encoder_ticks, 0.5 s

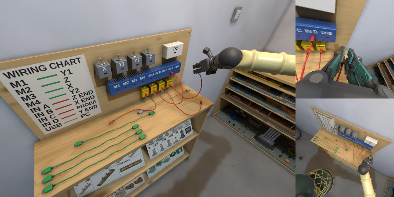R joints 152 85 31 124 47 62 68, 708 -535 1026, 76 -25 -60, -31 -95 1, 11. Torso joints 580. Camera 278 96 1387, 64 -42 -64, -55 -84 1
3773,3014,2395,3464,2585,2757,2818,11,580

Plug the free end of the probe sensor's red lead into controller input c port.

3680,2952,2395,3548,2319,2638,3010,0,580
